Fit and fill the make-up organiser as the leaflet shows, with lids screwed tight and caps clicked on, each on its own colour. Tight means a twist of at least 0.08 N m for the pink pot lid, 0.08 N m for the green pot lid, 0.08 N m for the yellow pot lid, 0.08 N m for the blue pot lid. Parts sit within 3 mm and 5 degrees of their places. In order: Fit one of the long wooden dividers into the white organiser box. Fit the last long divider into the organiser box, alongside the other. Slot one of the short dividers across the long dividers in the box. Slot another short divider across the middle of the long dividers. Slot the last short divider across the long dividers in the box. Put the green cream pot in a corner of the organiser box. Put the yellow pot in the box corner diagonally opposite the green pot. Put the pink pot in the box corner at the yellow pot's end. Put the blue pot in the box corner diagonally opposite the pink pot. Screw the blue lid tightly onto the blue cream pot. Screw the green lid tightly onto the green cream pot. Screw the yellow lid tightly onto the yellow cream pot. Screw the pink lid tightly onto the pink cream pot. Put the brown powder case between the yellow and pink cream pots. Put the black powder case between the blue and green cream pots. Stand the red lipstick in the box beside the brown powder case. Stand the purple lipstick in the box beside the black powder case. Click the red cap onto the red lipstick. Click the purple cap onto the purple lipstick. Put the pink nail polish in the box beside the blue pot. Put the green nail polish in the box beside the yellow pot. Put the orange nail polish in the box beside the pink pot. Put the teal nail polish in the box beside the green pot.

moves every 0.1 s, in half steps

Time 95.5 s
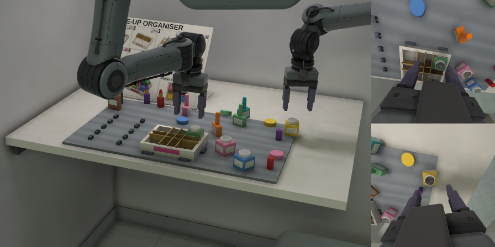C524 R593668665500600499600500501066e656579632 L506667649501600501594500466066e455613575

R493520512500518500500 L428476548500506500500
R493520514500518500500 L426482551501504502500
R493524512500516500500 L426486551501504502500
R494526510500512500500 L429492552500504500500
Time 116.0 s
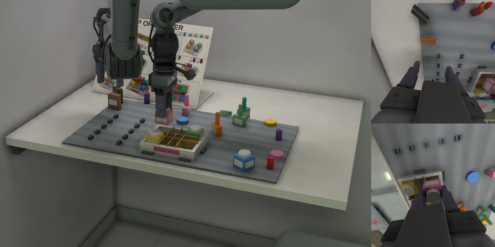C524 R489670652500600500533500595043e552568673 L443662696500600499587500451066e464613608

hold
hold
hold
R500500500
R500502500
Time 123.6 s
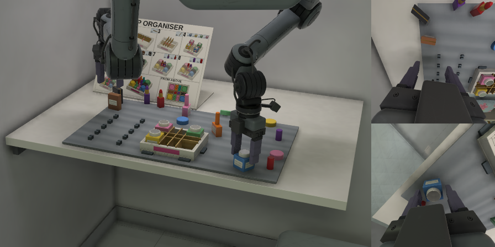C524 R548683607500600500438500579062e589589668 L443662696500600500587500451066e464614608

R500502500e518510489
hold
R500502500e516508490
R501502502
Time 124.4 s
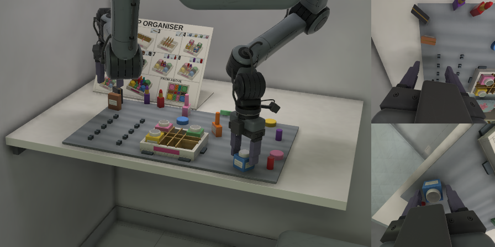C524 R547684607500600500438500579062e594592665 L443662696500600499587500451066e464613608

R500500500500500500460
R500500500500500500460
R500500500500500500460
hold
R500500500500500500460
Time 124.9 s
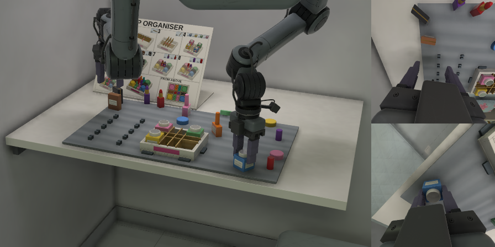C524 R547684607500600500438500579044e594592665 L443662696500600500587500451066e464613608

R500500500500500500490
R500500500500500500490
R500500500500500500490
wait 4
R500490500
R501478502
R501462502
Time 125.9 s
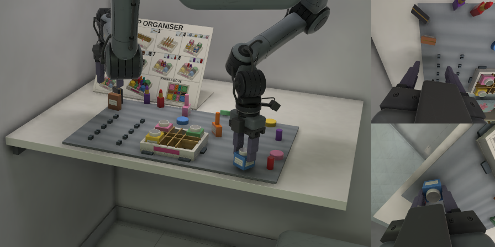C524 R548681607500600500438500579044e594592666 L443662696500600499587500451066e464613608

R499448502e485496506
R489440505500508500500e453482519
R476442511502516499500e427466530
R465464516501524498500e428464525
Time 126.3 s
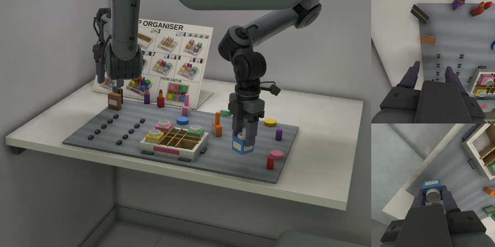C524 R546670608500600500441500581044e586588670 L443662696500600499587500451066e464613608

R457488518499530498500e443470519
R454500521500534500500e452474515
R452500523500534500500e456472514
R452498521500534500500e460470513
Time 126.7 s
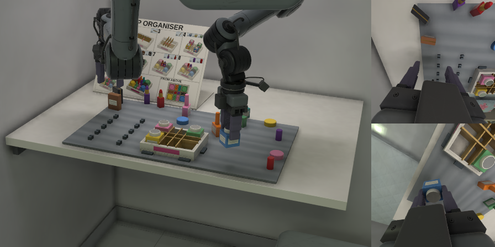C524 R535668613501600500465500594044e575581673 L443662696500600499587500451066e464613608

R454500521500532500500e461472510
R454500521500532500500e463474508
R454500521500534500500
R452500521501534502500
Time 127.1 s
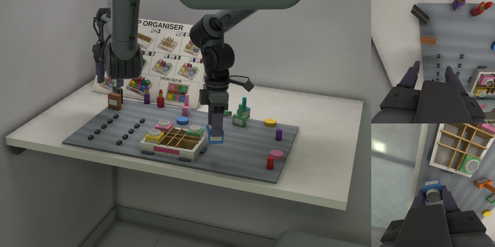C524 R525668618501600500489500599044e567577674 L443662696500600499587500451066e464613608

R452500521501534502500e484500496
R454500521500534500500
R454500521500532500500
R458500520500530500500e476488496
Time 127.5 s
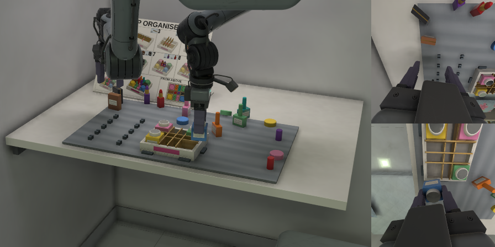C524 R516668622501600500512500599044e563577673 L443662696500600500587500451066e464614608

R461500518500528500500e469478502
R469508515501522502500
R480516510501514502500
R491518504500508500500
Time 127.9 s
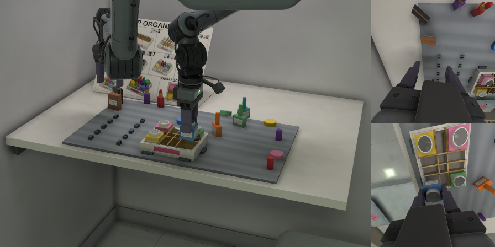C524 R508670626500600500532500595044e559575672 L443662696500600500587500451066e464614608

R496516501
hold
R502502499
hold
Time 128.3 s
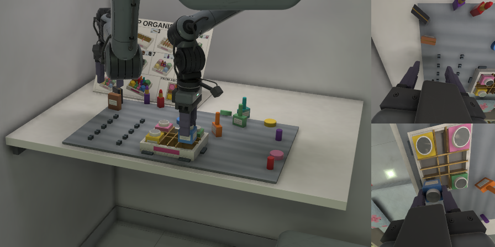C524 R507672626501600500533500594044e559577671 L443662696500600499587500451066e464614608

hold
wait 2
R500502500
hold
R500504500
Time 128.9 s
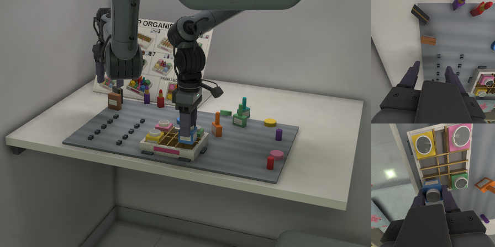C524 R507672626501600500533500594044e559577671 L443662696500600499587500451066e464614608

R500506500
R500506500
R499508498
R502510499
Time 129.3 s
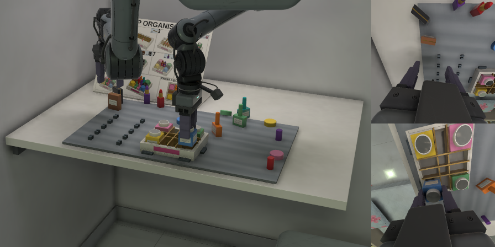C524 R507674626501600500533500594044e559577671 L443662696500600500587500451066e464614608

R500510500
R500510500
R500510500
R500510500
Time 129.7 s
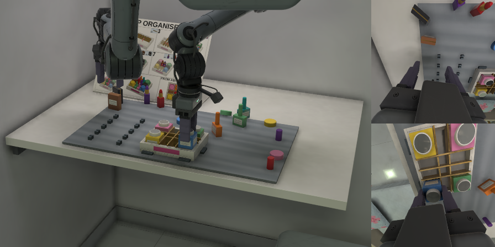C524 R507676626500600500533500594044e560579670 L443662696500600499587500451066e464614608

R500510500e496498499
R502512499
R502512499
R502512499
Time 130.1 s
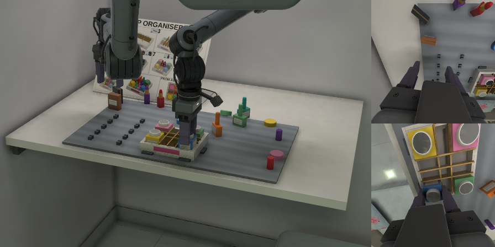C524 R507679626500600500533500594044e559579669 L443662696500600500587500451066e464614608

R502510499
R502508499e507512494
R502508499
R502508499e512516491
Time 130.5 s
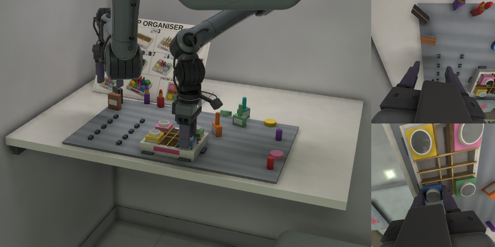C524 R507681626500600500533500594044e560581668 L443662696500600500587500451066e464614608

R502508499
R502506499
R502500499
hold
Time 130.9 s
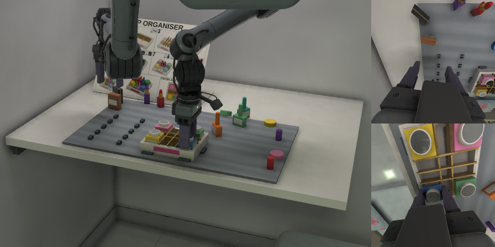C524 R507681626500600501533499594044e561582667 L443662696500600499587500451066e464613608

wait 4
R501500498500500500517
hold
hold
hold
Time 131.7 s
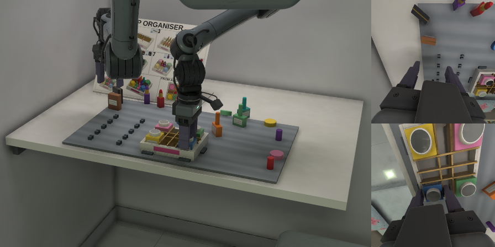C524 R508681626500600500533499594060e562582668 L443662696500600499587500451066e464613608

hold
hold
hold
hold
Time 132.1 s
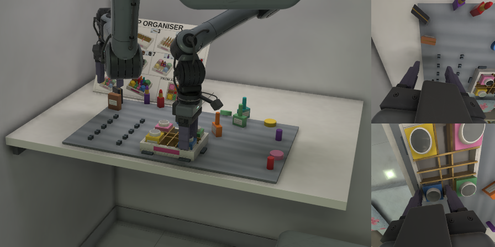C524 R508681625500600500533500594061e562582668 L443662696500600500587500451066e464613608

R500490500
R499478502500498500500
R498468509500490500500
R498464517500478500500
